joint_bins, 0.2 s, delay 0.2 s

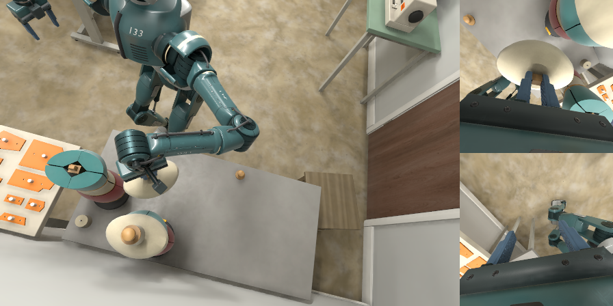R joints 116 85 -97 138 -74 101 -44, 281 -308 1047, 0 0 -100, -99 -15 0, 79. L joints 120 75 -94 101 103 -113 97, 387 410 1134, 0 0 -100, 93 -37 0, 17. Torso joints 397. Base. Camera 432 630 1835, -35 -13 -93, -67 72 15

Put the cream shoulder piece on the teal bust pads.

128 128 128 128 129 128 128 184 150 93 99 101 146 139 106 1 127 128 128 128
